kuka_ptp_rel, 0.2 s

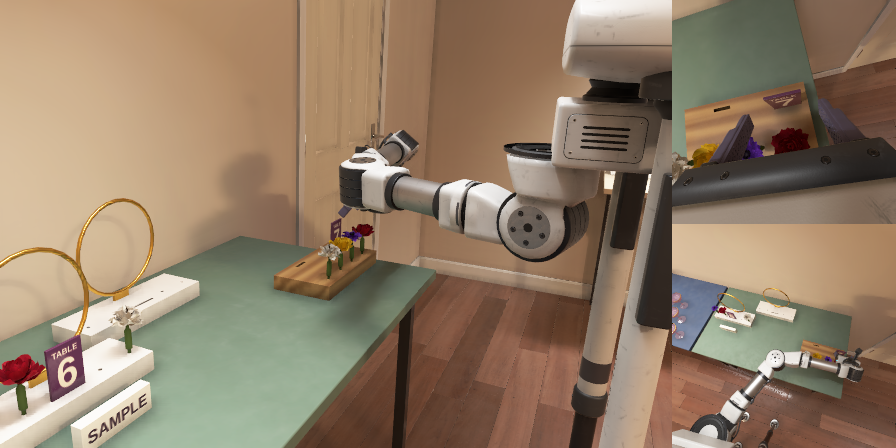R joints 20 89 85 74 130 93 -86, 715 -527 978, 60 -5 -80, -9 -100 0, 84. Torso joints 652. Base. Camera 254 848 1342, 33 -90 -27, -94 -35 2

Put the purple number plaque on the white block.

PTP_REL {A1 0.08, A2 -0.24, A3 0.20, A4 -0.56, A5 0.17, A6 -0.51, A7 0.23}
